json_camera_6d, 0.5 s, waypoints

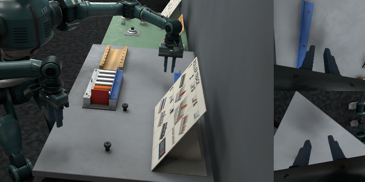R -288 104 1291, -5 87 49, -71 -38 60, 40. L 152 -102 1731, -5 87 49, -99 -9 5, 22. Base. Camera 858, 5 -87 -49
{"right": {"position": [-0.288, 0.104, 1.291], "rotation": [-0.706, 0.312, -0.635, -0.706, -0.376, 0.600], "gripper": 0.040}, "left": {"position": [0.152, -0.102, 1.731], "rotation": [-0.087, 0.482, -0.872, -0.995, -0.090, 0.049], "gripper": 0.022}, "base": [0.000, 0.000, 0.000]}

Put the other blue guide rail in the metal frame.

{"right": {"position": [-0.288, 0.104, 1.291], "rotation": [-0.706, 0.312, -0.635, -0.706, -0.376, 0.600], "gripper": 0.040}, "left": {"position": [0.213, -0.053, 1.775], "rotation": [-0.086, 0.482, -0.872, -0.995, -0.091, 0.048], "gripper": 0.022}, "base": [0.000, 0.000, 0.000]}
